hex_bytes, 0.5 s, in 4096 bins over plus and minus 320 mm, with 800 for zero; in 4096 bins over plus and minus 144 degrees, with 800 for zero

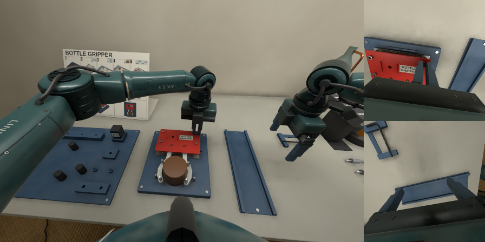R 311 342 287, 0 100 0, -9 0 -100, 110. L 56 389 374, 0 100 0, 99 0 -16, 8. Base. Head 0 42. Camera 1279, 0 67 74, 100 0 0

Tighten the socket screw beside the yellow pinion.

8008008008008008000008028017FC8018007FECA2800800800800800
